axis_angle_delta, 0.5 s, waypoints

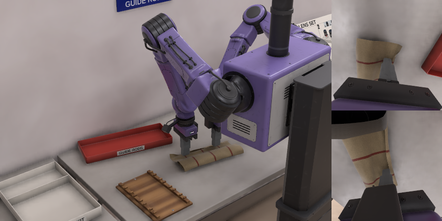R 319 -48 827, 0 0 -100, 96 -29 0, 0. L 358 82 827, 1 -1 -100, 96 -28 1, 0. Base. Camera -719 1210 1815, 64 -61 -46, -70 -71 -2

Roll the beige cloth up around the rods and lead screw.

right position: -0.4 0.1 -1.3
left position: -0.1 0.0 -1.4
base: 0.0 0.0 0.0
